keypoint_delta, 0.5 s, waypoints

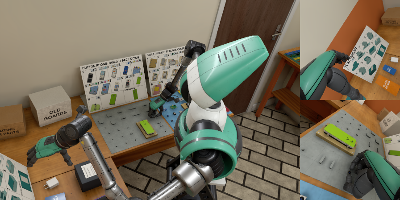R 167 1273 1336, 2 100 -9, -90 -2 -43, 7, tips 17 31 106, 18 63 108, 6 43 74, -10 40 66, -21 39 60. L -243 805 601, 0 100 0, 100 0 -9, 96, tips 15 12 123, 21 -106 124, 4 -106 125, -13 -107 122, -28 -104 102. Base. Camera 2098, 7 64 76, 99 -11 0

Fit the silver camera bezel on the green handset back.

R500500499493500498506500504t500505500i500495500m499500500r500500500l500500500 L500500500 B500500500
